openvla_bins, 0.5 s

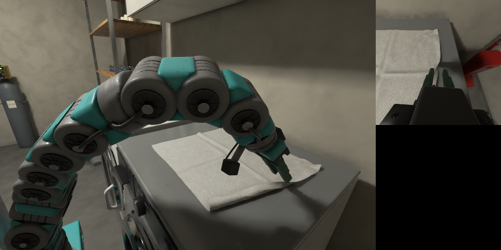R 219 113 403, 58 62 53, 40 34 -85, 22. Camera 1155, 2 -93 -37

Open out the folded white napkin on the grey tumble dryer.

57 131 135 114 158 178 31
